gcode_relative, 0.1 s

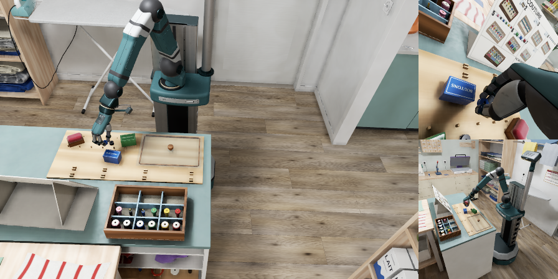R 492 -235 89, 0 0 -100, 86 -50 0, 11, tips 16 29 125, 21 55 125, 4 57 126. Base. Camera 1401 212 1133, -68 0 -73, -5 100 6

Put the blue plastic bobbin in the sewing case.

G91 G1 X15.2 Y10.0 Z-0.6 A-0.2 B-0.4 C2.0 S0.0
